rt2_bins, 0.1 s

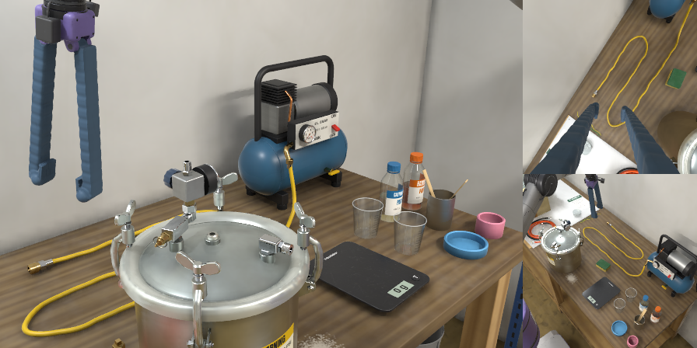R 936 340 253, 16 7 -98, -88 -44 -17, 74. Camera 25 690 642, 68 -62 -39, -68 -74 0

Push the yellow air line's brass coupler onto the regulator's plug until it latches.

0 141 130 115 132 127 114 156
